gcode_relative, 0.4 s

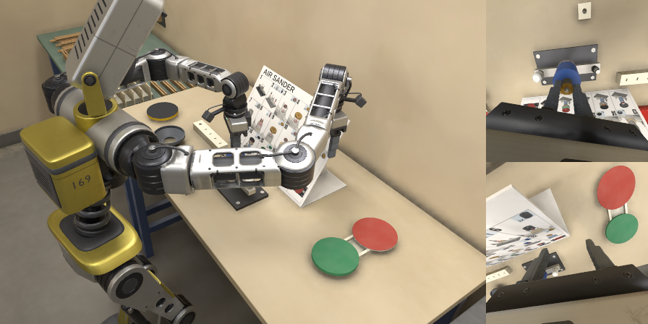R 517 -331 222, 0 0 -100, -34 -94 0, 71. L 394 -102 155, 0 0 -100, 50 87 0, 24. Base. Camera -330 -886 934, 55 57 -62, 72 -69 0

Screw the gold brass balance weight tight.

T2 G91 G1 X0.0 Y0.0 Z0.0 A0.0 B-0.1 C-34.8 S0.0
